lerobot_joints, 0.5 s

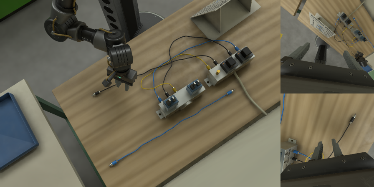R joints -24 26 6 124 50 -105 43, 249 -502 95, 2 -26 -97, -100 -6 -1, 30. L joints 147 -3 -122 93 -49 55 -169, 457 1 571, 0 0 -100, 0 -100 0, 110. Torso joints 940. Base. Camera 535 -691 1111, -19 18 -96, 87 48 -8
{"right_j1.pos": -24.5, "right_j2.pos": 26.3, "right_j3.pos": 6.0, "right_j4.pos": 123.9, "right_j5.pos": 49.9, "right_j6.pos": -104.9, "right_j7.pos": 42.9, "right_grip.pos": 27, "left_j1.pos": 147.5, "left_j2.pos": -3.5, "left_j3.pos": -122.1, "left_j4.pos": 93.0, "left_j5.pos": -49.1, "left_j6.pos": 55.5, "left_j7.pos": -169.4, "left_grip.pos": 100, "t1.pos": 940.4, "forward.pos": 0.0, "left.pos": 0.0, "turn_left.pos": 0.0}

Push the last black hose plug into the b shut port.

{"right_j1.pos": -29.2, "right_j2.pos": 26.3, "right_j3.pos": 9.5, "right_j4.pos": 122.8, "right_j5.pos": 53.4, "right_j6.pos": -105.8, "right_j7.pos": 54.4, "right_grip.pos": 27, "left_j1.pos": 147.5, "left_j2.pos": -3.5, "left_j3.pos": -122.1, "left_j4.pos": 92.9, "left_j5.pos": -49.1, "left_j6.pos": 55.5, "left_j7.pos": -169.4, "left_grip.pos": 100, "t1.pos": 940.4, "forward.pos": 0.0, "left.pos": 0.0, "turn_left.pos": 0.0}
